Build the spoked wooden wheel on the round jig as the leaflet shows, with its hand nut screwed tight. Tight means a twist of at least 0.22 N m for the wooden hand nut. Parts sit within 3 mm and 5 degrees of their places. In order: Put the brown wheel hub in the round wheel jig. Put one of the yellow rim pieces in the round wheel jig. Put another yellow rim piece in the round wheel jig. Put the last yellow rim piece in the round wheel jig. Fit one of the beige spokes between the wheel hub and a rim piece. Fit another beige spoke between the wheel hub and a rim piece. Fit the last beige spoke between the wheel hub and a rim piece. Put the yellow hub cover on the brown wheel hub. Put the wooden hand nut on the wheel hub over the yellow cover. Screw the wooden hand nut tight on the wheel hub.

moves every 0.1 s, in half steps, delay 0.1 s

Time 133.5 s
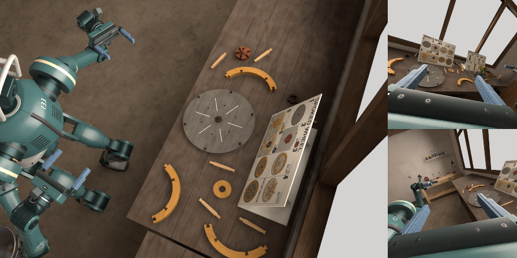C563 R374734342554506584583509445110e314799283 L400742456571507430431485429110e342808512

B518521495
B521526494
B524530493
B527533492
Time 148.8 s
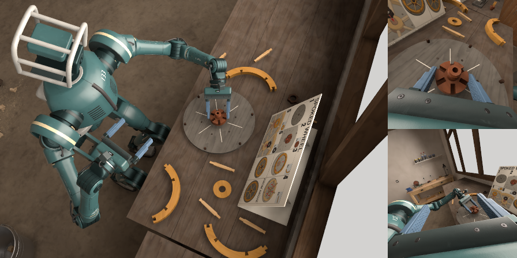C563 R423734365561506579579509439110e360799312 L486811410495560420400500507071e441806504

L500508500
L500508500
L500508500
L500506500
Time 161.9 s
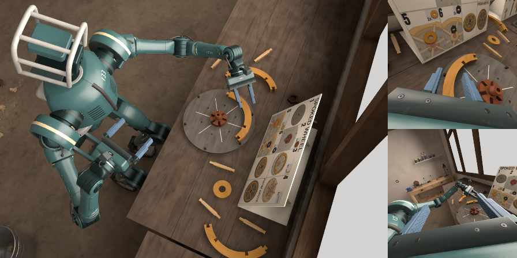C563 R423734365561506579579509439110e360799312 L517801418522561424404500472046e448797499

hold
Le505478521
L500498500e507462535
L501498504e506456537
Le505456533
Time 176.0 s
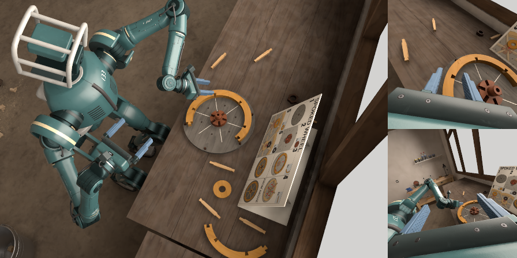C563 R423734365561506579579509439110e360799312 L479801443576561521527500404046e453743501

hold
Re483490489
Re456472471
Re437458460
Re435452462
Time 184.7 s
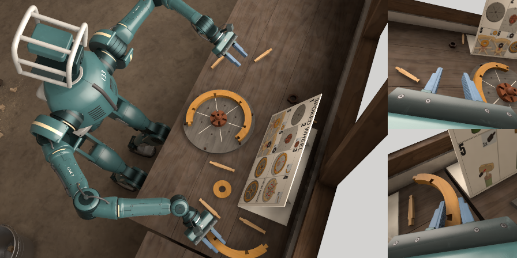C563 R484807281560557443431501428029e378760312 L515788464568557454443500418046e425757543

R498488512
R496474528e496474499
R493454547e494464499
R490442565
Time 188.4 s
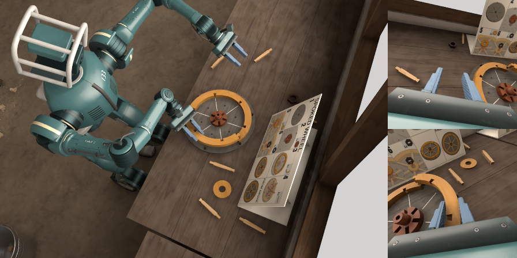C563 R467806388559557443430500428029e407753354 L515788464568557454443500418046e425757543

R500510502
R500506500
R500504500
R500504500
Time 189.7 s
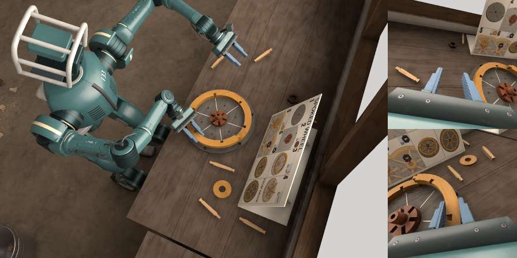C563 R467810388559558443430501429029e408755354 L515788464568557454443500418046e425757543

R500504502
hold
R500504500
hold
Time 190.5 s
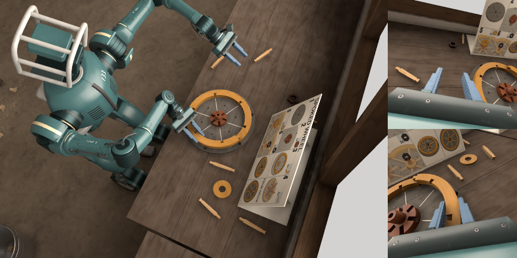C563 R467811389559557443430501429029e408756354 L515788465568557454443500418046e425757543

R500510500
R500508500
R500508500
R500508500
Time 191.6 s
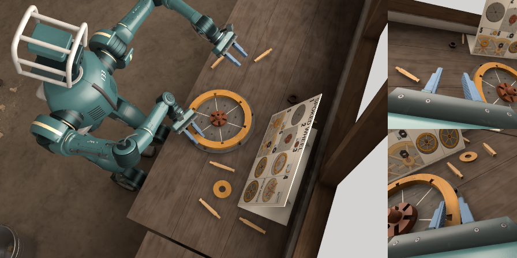C563 R467814389559557442430501429029e408757355 L515788465568557454443500418046e425757543

hold
R500502500500500500500
hold
R500492500
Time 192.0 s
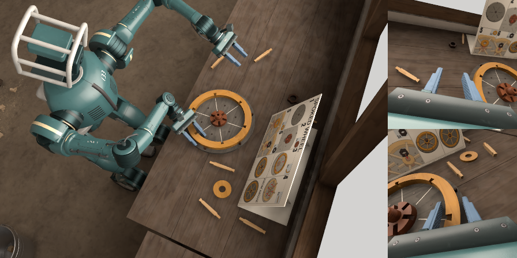C563 R467814389559557443430500428046e408758355 L515788465568557454443500418046e425757543

R500480500
R500460500
R500440500
R500440500
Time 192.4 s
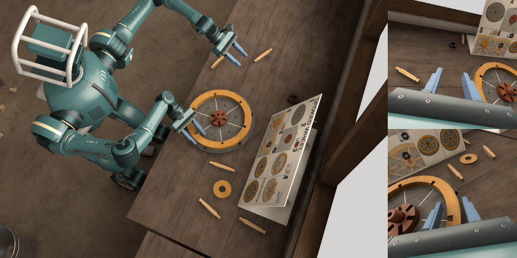C563 R467810389559557443430500428046e408755354 L515788465568557454443500418046e425757543

R500460500
R500482500
hold
R500498498
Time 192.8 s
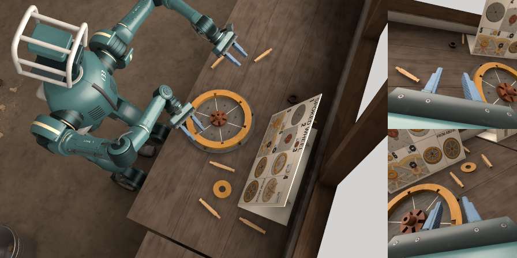C563 R467801389559557443430500428046e407750353 L515788464568557454443500418046e425757543

hold
R500500500
R501502494500500500486
R503504478
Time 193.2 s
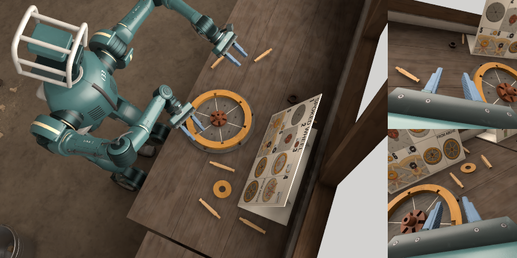C563 R467801388559557443430500429046e407750353 L515788464568557454443500418046e425757543

R505506454
R507508430
R507508414502500500500e471492437
R509508404
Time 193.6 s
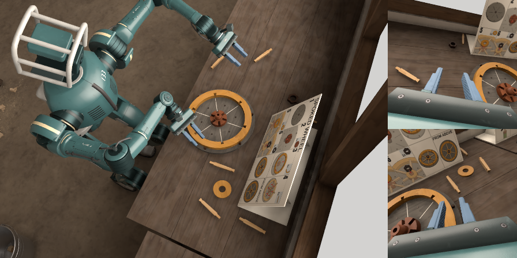C563 R468802379559557443430500429032e404750346 L515788465568557454443500418046e425757543

R509510400
R509510402
R509508400502500502500
R511506401
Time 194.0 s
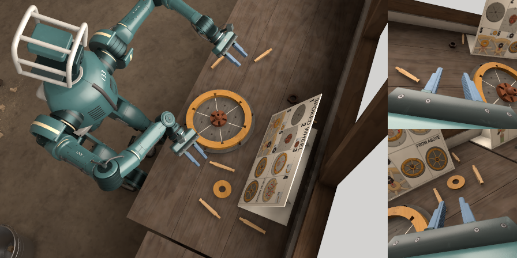C563 R470804358559558443430501429032e396750331 L515788464568557454443500418046e425757543

R511504401e459498453
R511504401e458498457
R511504405e461504462
R510508410e465508466
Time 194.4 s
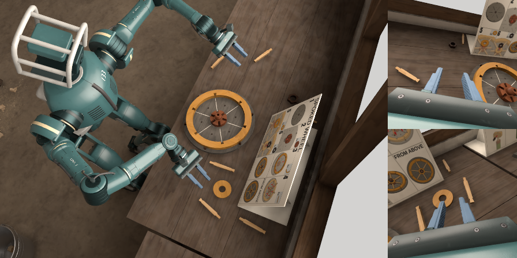C563 R473805336558558443430501429032e387750320 L515788465568557454443500418046e425757543

R508508424e473508476
R506508446e484508485
R503506468e487502490
hold
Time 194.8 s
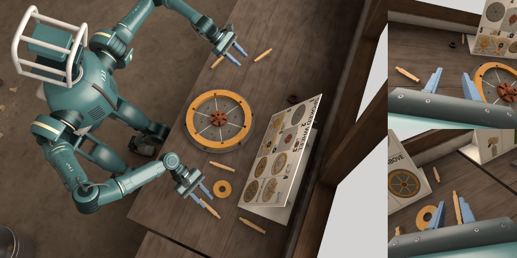C563 R474807320558558443430500429032e381752315 L515788465567558454443500418046e425757543

hold
hold
R502514500
R500528498502502500500
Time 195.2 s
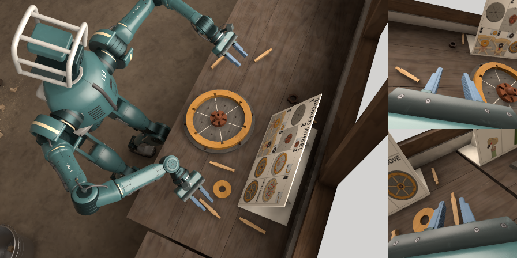C563 R475807318558558443430501428032e380751314 L515788465568557454443500418046e425757543

R500538500
R500538500
R500532500
R500520500
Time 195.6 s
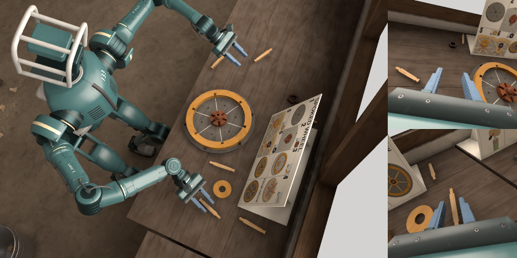C563 R475814318558559443429501429032e381755315 L515788465568557454443500418046e425757543

R500512500
R500506500
R500502500
R500500500500500498468
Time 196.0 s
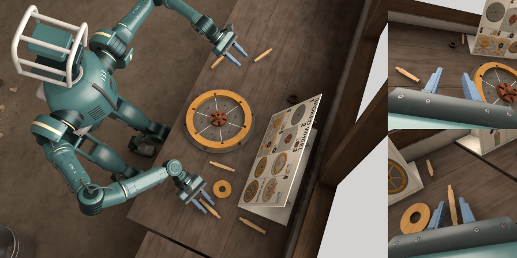C563 R475817318558559443429501429032e382757315 L515788464568557454443500418046e425757543

hold
hold
hold
hold
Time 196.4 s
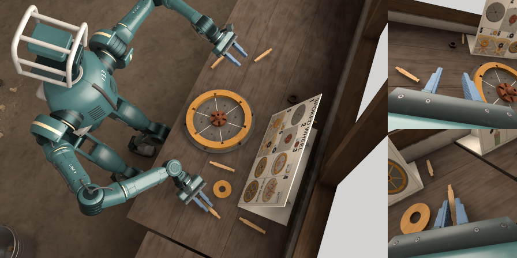C563 R475817318558558443429502429013e382757315 L515788464568557454443500418046e425757543

hold
R500498500
R500488500
R500476500
R500464500
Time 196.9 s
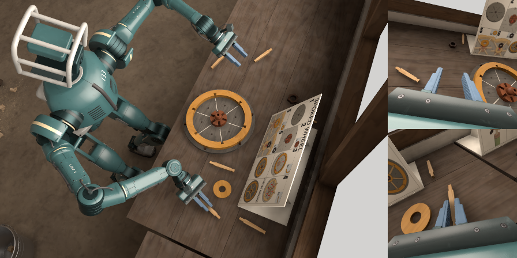C563 R475816318558558443429502429012e382757315 L515788464568557454443500418046e425757543

R500456500
R500464500e498476502
R500480500
hold
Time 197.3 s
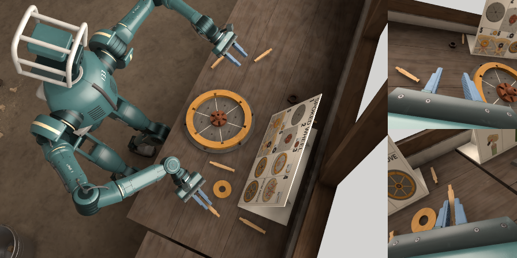C563 R475808318558558443429502429012e380753314 L515788465568557454443500418046e425757543

R500498500
hold
hold
R500490514500498502500
R499480532500496502500
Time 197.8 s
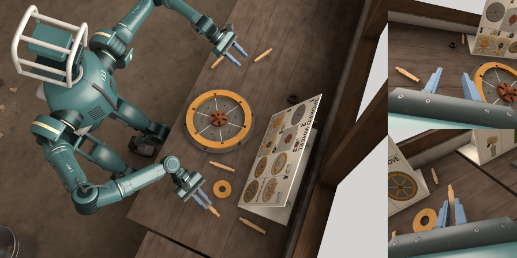C563 R475807318558558443429502429012e380752314 L515788465568557454443500418046e425757543

R497468556500494500500
R496466578500492500500
R495474596500492500500
R496486605500490500500e535484536
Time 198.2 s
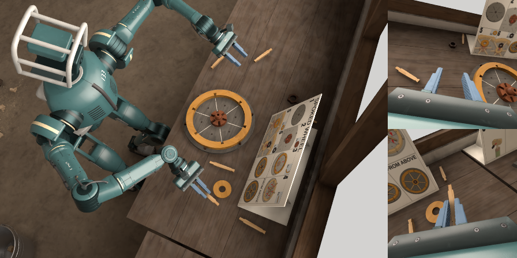C563 R474801330560559446433501426012e382749317 L515788464568557454443500418046e425757543

R495494611500488500500e540488543
R493498614500488500500e541492547
R493500614500490500500e543496551
R495500611500490500500e544498557
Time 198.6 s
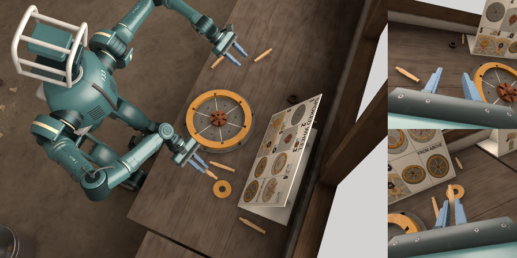C563 R473799354565559451439501421012e391746325 L515788465568558454443500418046e425757543

R497500613500488500500e543498563
R497500613500488500500
R497500613500490500500
R497500613500490500500
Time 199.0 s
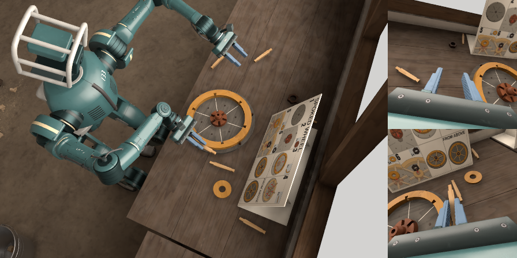C563 R472799378568559457446501416012e400746339 L515788464568558454443500418046e425757543

R496500615500488500500
R497500613500488498500
R498504607500490498500
R497506599500490500500e516506577
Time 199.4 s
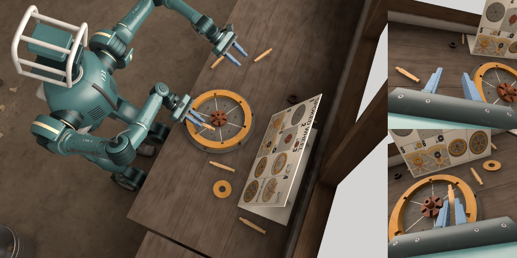C563 R471799403572558462453501412012e407748356 L515788465568557454443500418046e425757543

R499508575500492500500e511504562
R499506548
R499506522
hold
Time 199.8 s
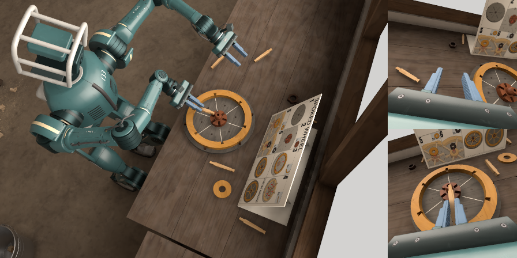C563 R471801420574558466457501410012e410749369 L515788465568557454443500418046e425757543

R500500500500498500500
hold
R500500500
R502508500
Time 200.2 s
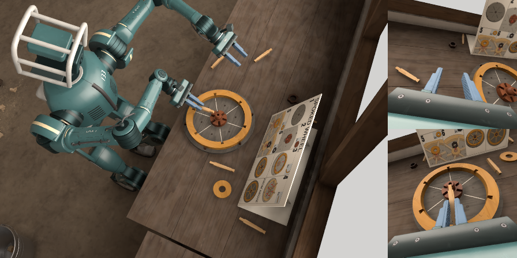C563 R470801421574558466458501409012e410750370 L515788464568557454443500418046e425757543

R502518500
R500526500
R500530500
R500524500
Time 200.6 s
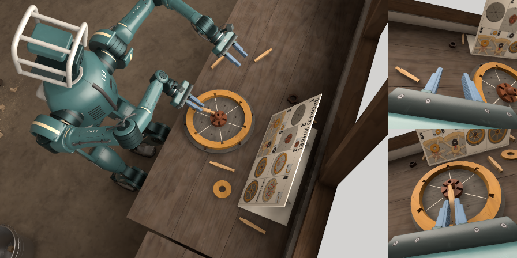C563 R471805421574558466458501409012e410751370 L515788465568557454443500418046e425757543

R500516500
R500510500
R500506500
R500504500
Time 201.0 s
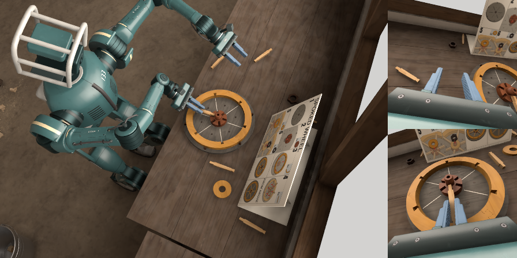C563 R471809421574558466458501409012e410754371 L515788465568557454443500418046e425757543

R500502502
hold
R498500500
R498502498
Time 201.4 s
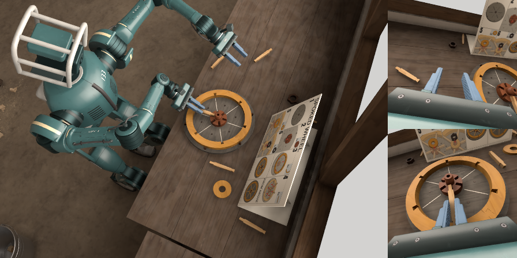C563 R471809421574558466458501409012e411754371 L515788465568557454443500418046e425757543

hold
R502502498
R502502500
hold
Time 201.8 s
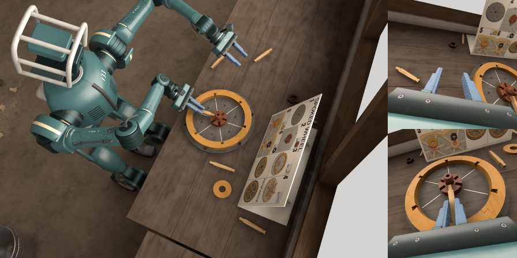C563 R471809421574558466458501409012e411754370 L515788465568557454443500418046e425757543

R500502502
R500504502
hold
R500508500
R500510500
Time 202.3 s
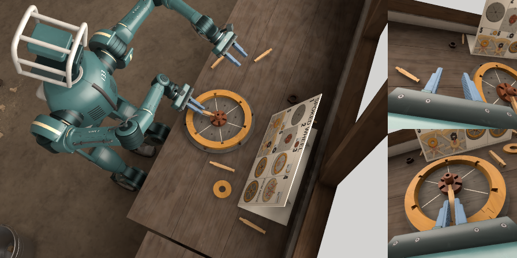C563 R471810421574558466458501409012e411754371 L515788464568557454443500418046e425757543

R500510500
R500508500
R500506500
R500504500
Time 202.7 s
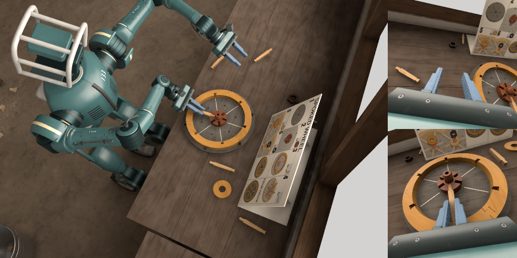C563 R471812421574558466458501409012e411756371 L515788465568557454443500418046e425757543

hold
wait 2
R500502500500500500516
hold
hold
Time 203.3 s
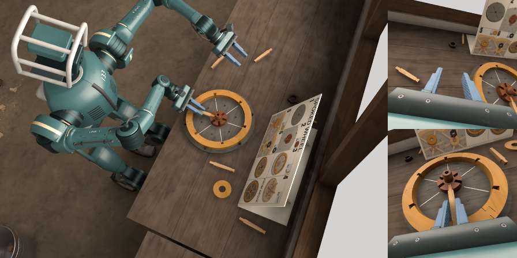C563 R471812421574559466458501409019e411756371 L515788465568557454443500418046e425757543

hold
R500494500
R500480500
R500460498
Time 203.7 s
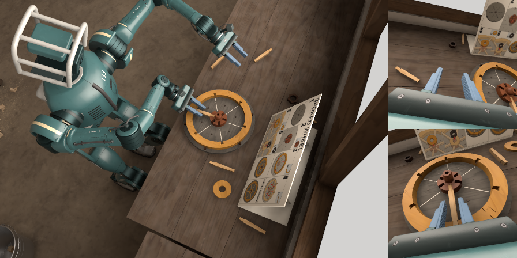C563 R471811421574558466458501409028e411756371 L515788465568557454443500418046e425757543

R500440500
R500440500
R500460500
R502482500
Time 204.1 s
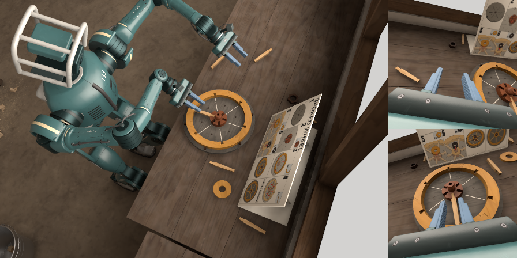C563 R470800421574558466458501409028e410750369 L515788465568557454443500418046e425757543

hold
hold
hold
R504502484502500502504
R511506465501500504500
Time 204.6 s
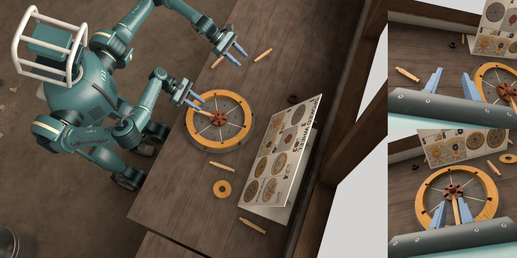C563 R471799421574558466458501409028e410749369 L515788465568557454443500418046e425757543

R522510437503500507500
R527514415504500511500
R531516404506498513500
R534516400506498513500e477502424
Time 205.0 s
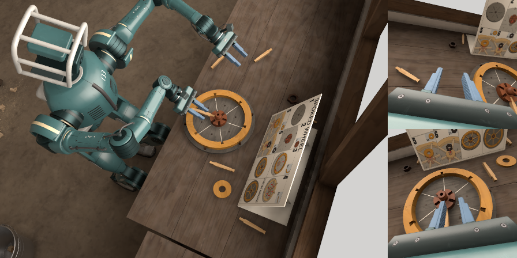C563 R475800408571563468458501409032e408749358 L515788465568557454443500418046e425757543

R536516396506498513500e474502429
R536514398506498511500
R536514396504498511500
R536512396504500513500
